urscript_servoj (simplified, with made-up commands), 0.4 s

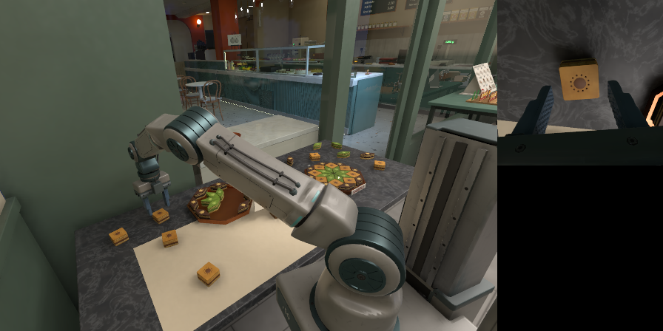R joints 46 60 -22 59 21 65 -6, 430 -559 916, 0 0 -100, -88 -48 0, 58. Torso joints 544. Base. Camera 330 231 1415, -27 -86 -44, -94 33 -6
servoj([0.8048, 1.0405, -0.3892, 1.0325, 0.3700, 1.1312, -0.0974])
rq_move(121)
set_torso([0.544])
set_base([0.000, 0.000, 0.0000])

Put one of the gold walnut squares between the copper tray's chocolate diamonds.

servoj([0.8095, 1.0683, -0.3823, 1.0284, 0.3745, 1.1073, -0.0994])
set_base([0.000, 0.000, 0.0003])
